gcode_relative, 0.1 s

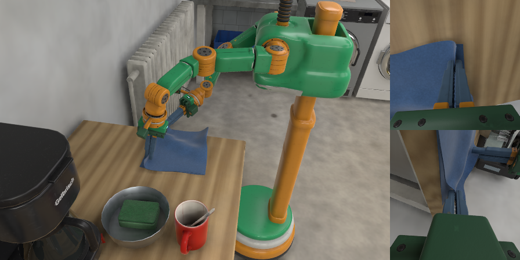R 417 253 873, 51 82 -26, -1 31 95, 2. L 422 421 876, 18 0 -98, 98 0 18, 2. Camera 145 1094 1516, 15 -78 -60, -98 -20 1

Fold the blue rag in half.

T1 G91 G1 X0.1 Y0.0 Z1.0 A0.0 B0.0 C0.0 S0.0
T2 G91 G1 X-1.1 Y-0.4 Z0.3 A0.0 B0.0 C0.0 S0.0
